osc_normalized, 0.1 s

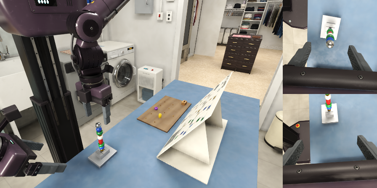R 326 -224 161, 0 67 -74, 100 0 0, 110. L 325 -49 191, 0 0 -100, 100 8 0, 75. Base. Camera 704 -319 510, -52 72 -47, 81 58 0

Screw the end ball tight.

[0.000, 0.000, 0.000, 0.000, 0.000, 0.000, -1.00, -0.005, 0.050, 0.057, -0.005, -0.008, -0.001, -1.00, 0.000, 0.000, 0.000]
